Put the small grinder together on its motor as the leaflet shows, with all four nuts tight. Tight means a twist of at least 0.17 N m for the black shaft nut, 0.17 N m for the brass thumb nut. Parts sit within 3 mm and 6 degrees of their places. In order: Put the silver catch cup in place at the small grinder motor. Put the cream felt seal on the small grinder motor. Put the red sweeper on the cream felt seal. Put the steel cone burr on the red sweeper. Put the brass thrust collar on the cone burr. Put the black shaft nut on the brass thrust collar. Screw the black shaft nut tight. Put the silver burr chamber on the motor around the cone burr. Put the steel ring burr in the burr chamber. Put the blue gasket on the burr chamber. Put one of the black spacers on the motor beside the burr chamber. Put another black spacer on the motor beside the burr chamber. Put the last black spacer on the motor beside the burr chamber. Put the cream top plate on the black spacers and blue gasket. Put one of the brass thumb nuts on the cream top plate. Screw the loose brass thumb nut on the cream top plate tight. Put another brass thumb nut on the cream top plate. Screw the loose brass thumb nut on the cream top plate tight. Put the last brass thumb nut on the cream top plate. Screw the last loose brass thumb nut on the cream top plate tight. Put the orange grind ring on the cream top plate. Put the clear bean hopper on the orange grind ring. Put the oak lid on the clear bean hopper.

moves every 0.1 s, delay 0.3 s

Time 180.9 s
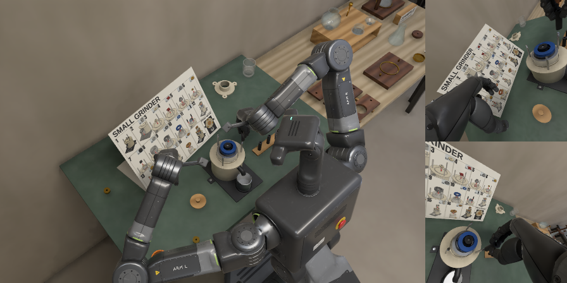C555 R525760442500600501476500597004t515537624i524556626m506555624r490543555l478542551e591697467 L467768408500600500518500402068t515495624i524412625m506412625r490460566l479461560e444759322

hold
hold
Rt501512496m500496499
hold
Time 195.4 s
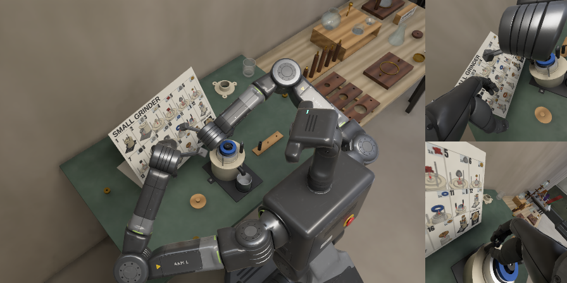C555 R503778448500600509534491594008t514536624i524562625m506557625r490543556l478542551e557714463 L467756408500600500518500402068t515495624i524412625m506412625r490460566l479461560e446753326

R528498509498519501500i500499500m501502500r500499503l501498506e514482500
R529507509498519501500i500499500r500497504e513486501
R529509509499520501500t500499500r500498504l500500502e513488502
R528512508498520501500l500500502e512495506
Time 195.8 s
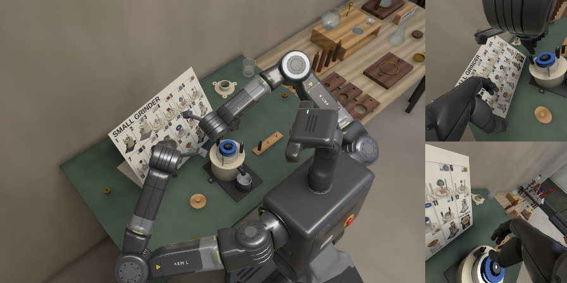C555 R509769450500600508547493588020t515530624i524566625m506564625r490543559l478542554e562702461 L467756407500600500518500402068t515495624i524412625m506412625r490460566l479461560e446753325

R528514508498520501500r500500502
R528516509498519501500r500500502l501499502
R529518509498519501500r500500502
R529519508498519501500
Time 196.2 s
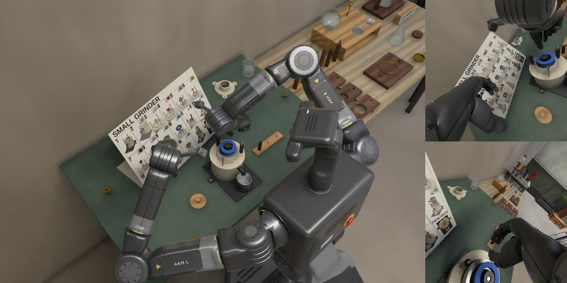C555 R519773453500600506568496573021t515529624i524565625m507565625r490540563l478540558e567698462 L467756407500600500518500402068t515495624i524412625m506412625r490460566l479461560e446753325

R528518508498519500500
R528518508498520500500
R528518508498520500500
R527519508499519500500
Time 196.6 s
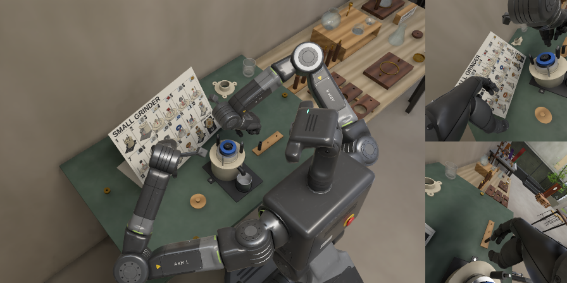C555 R530780456500600503585499553021t515529624i524565625m507565625r490540566l479539560e573701469 L467756408500600500518500402068t515495624i524412625m506412625r490460566l479461560e446753326

R525520508499517500500
R519523506499513500500
R512524503499508500500
R506518501
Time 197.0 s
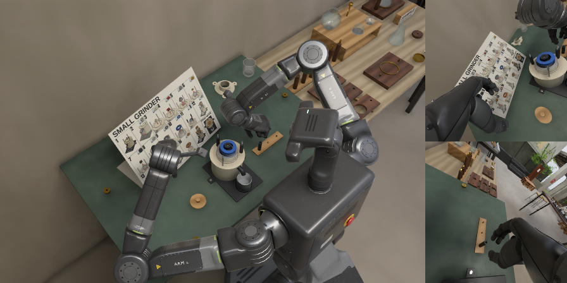C555 R539787459500600501595500532021t515529624i524565625m507565625r490540566l479539560e579705475 L467756407500600500518500402068t515495624i524412625m506412625r490460566l479461560e446753325

hold
R501502500
hold
hold
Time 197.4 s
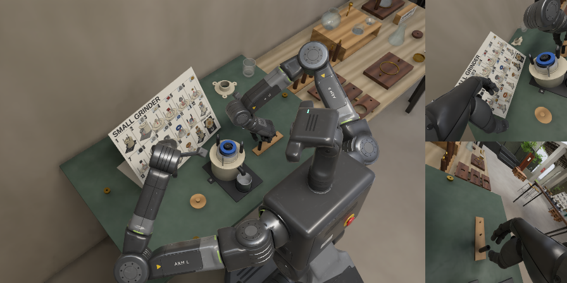C555 R545796461500600500599500516021t515529624i524565625m507565625r490540566l479539560e581710479 L467756408500600500518500402068t515495624i524412625m506412625r490460566l479461560e446753325

hold
hold
R501509500500500501500t500497500i500502500m500503500
R501517501
R501520501i500502500
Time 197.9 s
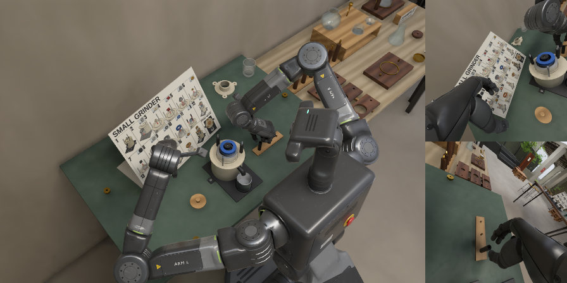C555 R545797461500600500599500516021t515529624i524565625m507565625r490540566l479539560e581711479 L467756407500600500518500402068t515495624i524412625m506412625r490460566l479461560e446753325

R501514501
R501508500
R501503500
hold
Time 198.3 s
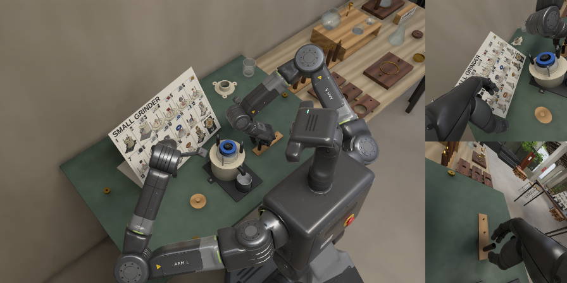C555 R545803462500600500599500516026t515526624i524567625m507567625r490540566l479539560e580714480 L467756408500600500518500402068t515495624i524412625m506412625r490460566l479461560e446753325

hold
Rt501502500i500497500m500498500
Rt501505500i500495500m500496500
Ri500495500
Rt500504500i500495500m500496500
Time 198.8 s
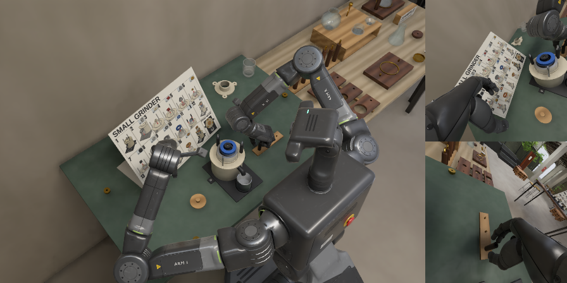C555 R545805462500600500599500516026t514526624i524567625m507568625r490540566l479539560e579715480 L467756407500600500518500402068t515495624i524412625m506412625r490460566l479461560e446753325

Rt500503500i500495500m500496500
Rt500503500i500495500m500496500
Rt500503501i500494500m500496501
Rt500503500i500494499m500496500
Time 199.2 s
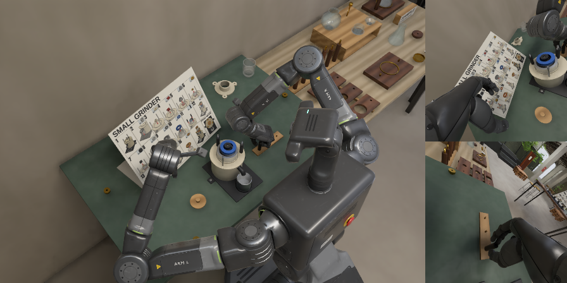C555 R545805462500600500599500516016t515531624i524561626m507563625r490540566l479539560e579715480 L467756407500600500518500402068t515495624i524412625m506412625r490460566l479461560e446753325

Rt500504500i500494500m500495500
Rt500501500i500499500m500494500
Rt500504499i499499499m500499499l500500499
Rt500509497i499497498m499498498r500501498l500500498
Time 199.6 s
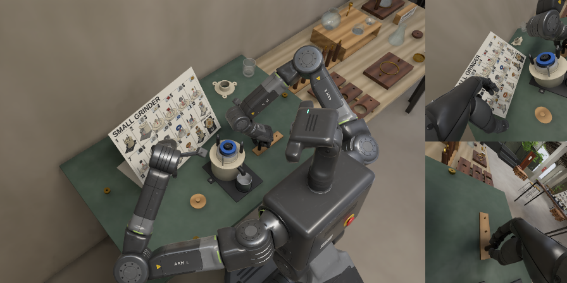C555 R545805462500600500599500516008t515534625i524555625m507558626r490540566l479539560e579715480 L467756407500600500518500402068t515495624i524412625m506412625r490460566l479461560e446753325

Rt501511497r500500497l501500497
Rt500509497m500497498
Ri499495499m500495498r500500497l501501497
Rr500500497
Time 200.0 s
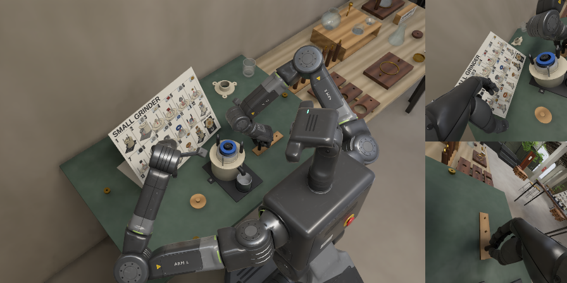C555 R545805462500600500599500516006t515535624i524554625m506558625r490540565l478539559e579715480 L467756407500600500518500402068t515495624i524412625m506412625r490460566l479461560e446753325

Ri498495498l500500498
Rr500500497l500500498
R501494499
R501485499t501508498r500501497l500501498
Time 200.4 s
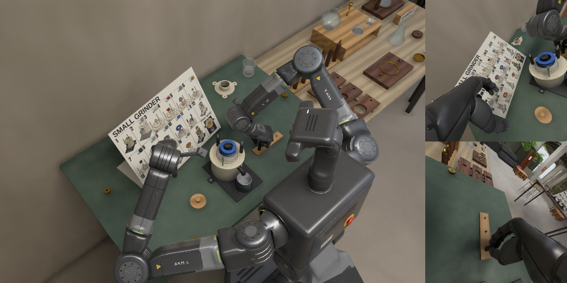C555 R545805462500600500599500516005t515536624i524554626m506557625r490540562l479540556e579715480 L467756407500600500518500402068t515495624i524412625m506412625r490460566l479461560e446753325

R499475497500502500500
R495468494500505500500
R489461489500509500500t501509497r500501499l500501498
R484455485500513500500
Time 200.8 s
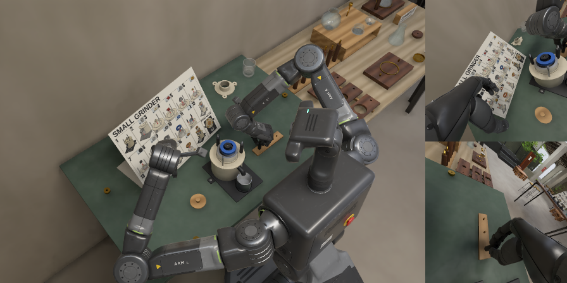C555 R545802461500600500599500516005t515535624i523554625m506557625r490540558l478540553e580714480 L467756408500600500518500402068t515495624i524412625m506412625r490460566l479461560e446753325

R481451481500515500500r500501499
R480450480500515500500t501510497i499495498m500495498r499501499
R479449480499516500500t501511497i499494498
R479449480499516500500r500501499e491479481
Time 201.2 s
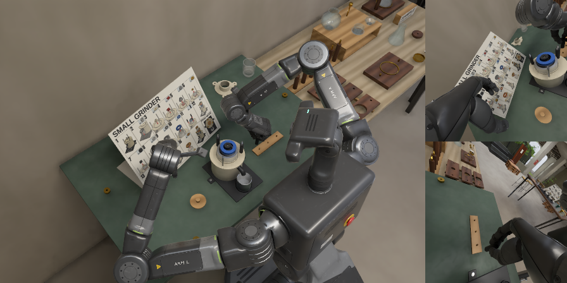C555 R540786457500600500600500503005t515536624i523554625m506557625r490541557l478541551e580708477 L467756407500600500518500402068t515495624i524412625m506412625r490460566l479461560e446753325

R478454479500517500500
R476463477500518500500
R475475476500519500500
R474485475500520501500
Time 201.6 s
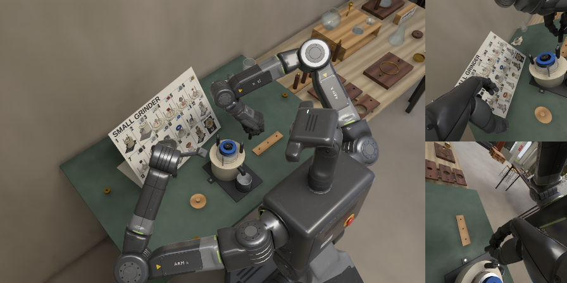C555 R533769450500600500599500484005t515536624i524554625m506557625r490542556l478542551e577700471 L467756407500600500518500402068t515495624i524412625m506412625r490460566l479461560e446753325

R474491475500520501500
R474493475500520501500
R474494475499520500500e482500484
R474494476499520500500e484502486
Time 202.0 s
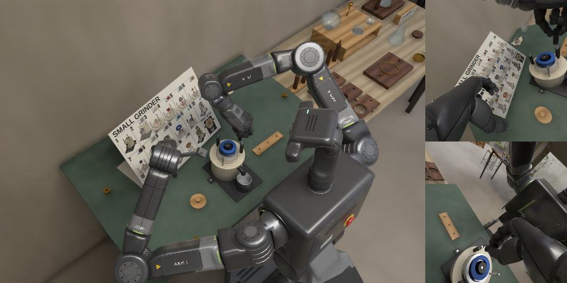C555 R522758441500600500592500460005t515536624i524554625m506557625r490543556l478542551e570696464 L467756407500600500518500402068t515495624i524412625m506412625r490460566l479461560e446753325

R479500480500517501500e486508494
R486512486500512501500e489518505
R493516492500506501500e491519508
R498512497e495516508
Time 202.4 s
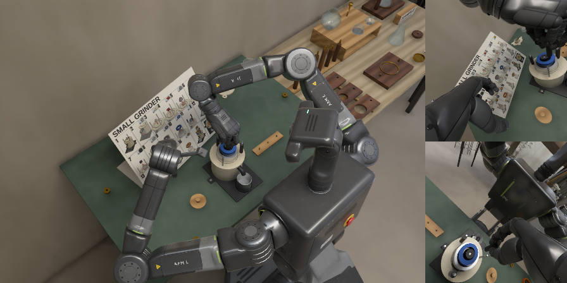C555 R510755430500600500576500435005t515536624i524554625m506557625r490543556l478542551e563697458 L467756407500600500518500402068t515495624i524412625m506412625r490460566l479461560e446753325

R501504499500501501500
hold
R502499500
hold
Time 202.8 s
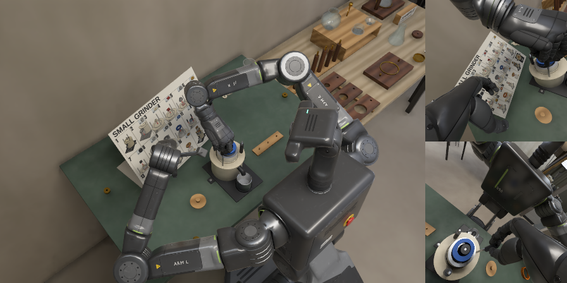C555 R507760427500600500570500429005t515536624i524554625m506557625r490543556l478542551e560703460 L467756408500600500518500402068t515495624i524412625m506412625r490460566l479461560e446753326

hold
hold
R502501501499500499500
R503503501
R503505501
